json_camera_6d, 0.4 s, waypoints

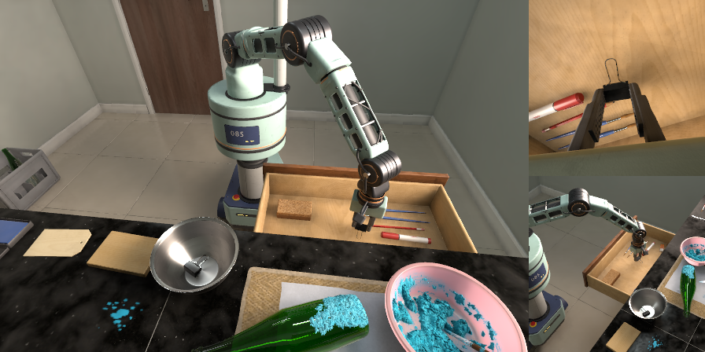R 287 156 815, 3 76 65, -92 -24 32, 31. Camera 683, -3 -76 -65
{"arm": {"position": [0.287, 0.156, 0.815], "rotation": [-0.397, 0.608, -0.688, -0.917, -0.235, 0.321], "gripper": 0.031}}

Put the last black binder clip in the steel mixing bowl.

{"arm": {"position": [0.256, 0.042, 0.705], "rotation": [-0.397, 0.602, -0.693, -0.917, -0.231, 0.325], "gripper": 0.020}}
